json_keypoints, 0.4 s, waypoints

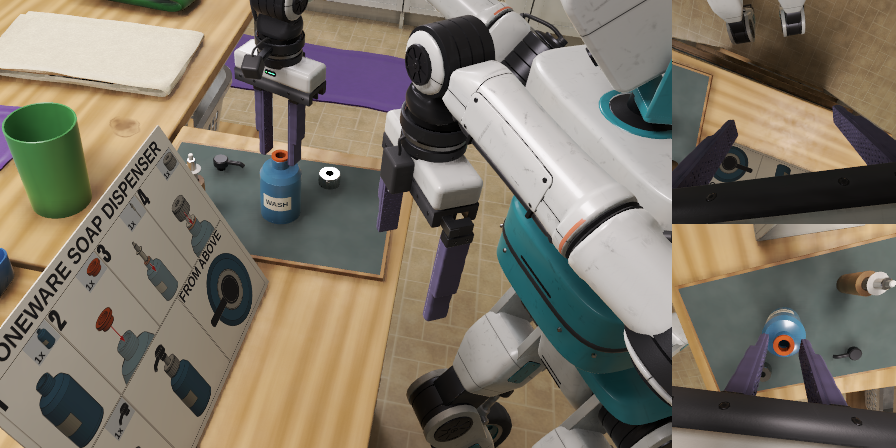R 420 -323 140, 0 0 -100, 67 -75 0, 41. L 370 51 253, 0 0 -100, 0 100 0, 128. Base. Camera 645 520 810, -26 -68 -69, -95 31 6
{"right": {"points": [420.9, -323.6, 260.2, 400.0, -300.5, 140.3, 440.9, -346.3, 140.1]}, "left": {"points": [369.7, 51.2, 372.7, 369.6, 125.1, 252.6, 369.9, -22.9, 252.8]}, "base": [0.0, 0.0, 0.000]}

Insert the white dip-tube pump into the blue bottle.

{"right": {"points": [432.0, -325.3, 273.5, 411.8, -303.0, 153.6, 451.4, -347.3, 153.4]}, "left": {"points": [365.6, 39.8, 362.0, 355.8, 98.2, 234.0, 385.3, -45.8, 251.7]}, "base": [-0.1, 0.0, 0.000]}
